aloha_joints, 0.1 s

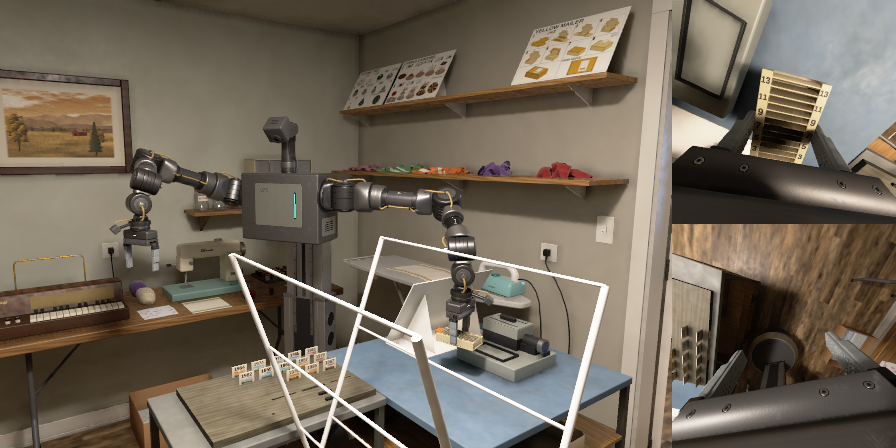R joints 112 27 -118 88 -73 20 150, 579 -255 1146, 0 0 -100, 0 -100 0, 110. L joints 88 98 -120 82 -60 5 -30, 214 731 938, -3 -2 -100, 97 -25 -2, 73. Torso joints 873. Base. Camera 1711 1011 1502, -89 -43 -14, -43 90 0
[1.528, 1.709, -2.095, 1.430, -1.041, 0.088, -0.515, 0.67, 1.963, 0.470, -2.058, 1.544, -1.278, 0.357, 2.612, 1.00, 0.873, 0.000, 0.000, 0.000]

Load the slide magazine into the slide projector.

[1.539, 1.754, -2.151, 1.307, -1.018, 0.154, -0.763, 0.59, 1.965, 0.469, -2.057, 1.543, -1.280, 0.358, 2.611, 1.00, 0.872, 0.000, 0.000, 0.000]
